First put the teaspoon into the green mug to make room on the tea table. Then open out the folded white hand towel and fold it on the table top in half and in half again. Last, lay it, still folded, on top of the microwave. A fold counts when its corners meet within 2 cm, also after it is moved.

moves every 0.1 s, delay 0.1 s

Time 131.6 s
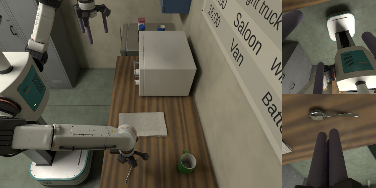C549 R486725330500600500544500410011e399619311 L443617445500600500501500400116e376592506

R500522491500516500515
R499521491500514499500
R498521493500512499500 L497499501
R498517497500507500500
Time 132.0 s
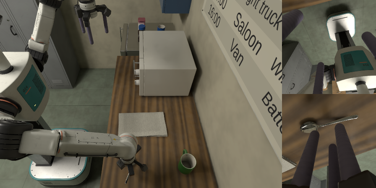C549 R486736326500600500523500403035e402623310 L443617445500600500501500400116e376592506

R499513499500503500500
R500511500
R499511500499500500496
R499509501
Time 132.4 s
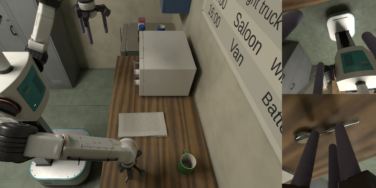C549 R486743325500600500518500402035e404626310 L443617445500600500501500400116e376592506

R499508501500500499500
hold
hold
hold
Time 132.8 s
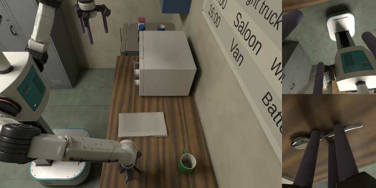C549 R486746325500600500518500402031e405627310 L443617445500600500501500400116e376592506

R499499501500500500486 L499499501
hold
hold
hold
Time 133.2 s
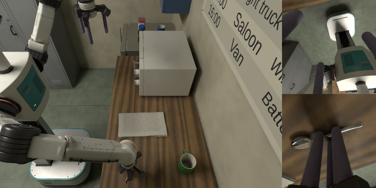C549 R486746325500600500518500402017e405627310 L443617445500600500501500400116e376592506

R499499500500500500490
hold
hold
R499500501
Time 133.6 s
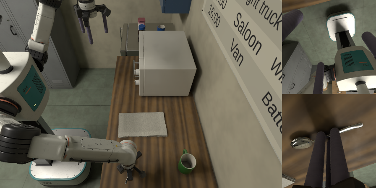C549 R486746325500600500518500402012e405627310 L443617445500600500501500400116e376592506

hold
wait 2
R502486500498498499500
R505471500496495498500
R510461500494492497500
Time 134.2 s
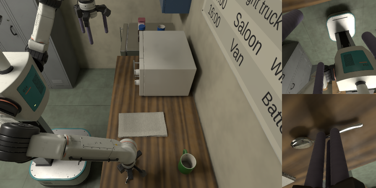C549 R488740325502600497522497402012e403624311 L443617445500600500501500400116e376592506

R514459500491489496500
R519465500489487496500
R522474500489487495500
R522480499489487495500
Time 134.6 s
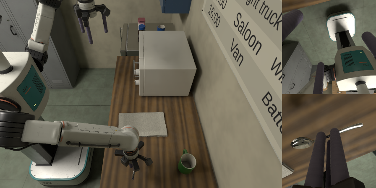C549 R496725324510598484539481410012e403617319 L443617445500600500501500400116e376592506

R522480499489486495500e506494522
R522480500489486495500
R522480500489487494500
R523480500489486494500
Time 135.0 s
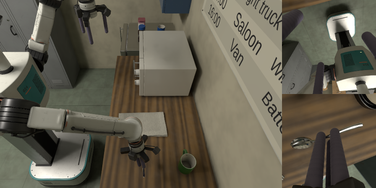C549 R506717324522593471554463425012e404614327 L443617445500600500501500400116e376592506

R523480500489486495500
R523481500490487495500
R524482500489486495500
R525483500489486494500
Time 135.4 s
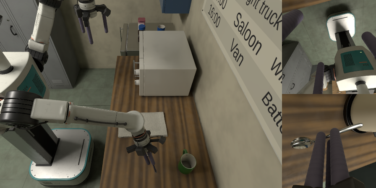C549 R518709324536585462566448445012e406613332 L443617445500600500501500400116e376592506

R525484501489486494500
R526485501489486495500
R528487501490487495500
R530489502490487494500
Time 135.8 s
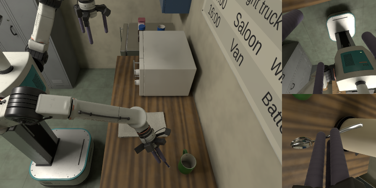C549 R530703324551576458570436469012e408615336 L443617445500600500501500400116e376592506

R531491502489486494500e512512512
R531493502489486494500e513514512
R533495503489486494500e514518509
R534496502489486495500e516522507
